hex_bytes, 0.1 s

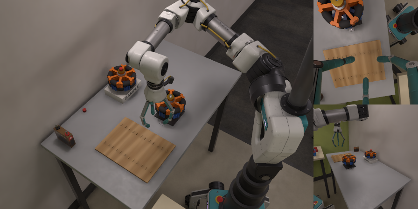R -8 944 731, 0 100 0, 25 0 -97, 62, tips 0 -37 199, 33 19 199, -32 19 199. Base. Camera 1931, 0 76 65, 100 0 0

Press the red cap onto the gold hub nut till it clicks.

7A377F82F7F480267BB0280081180080080080080E7FC800800800800
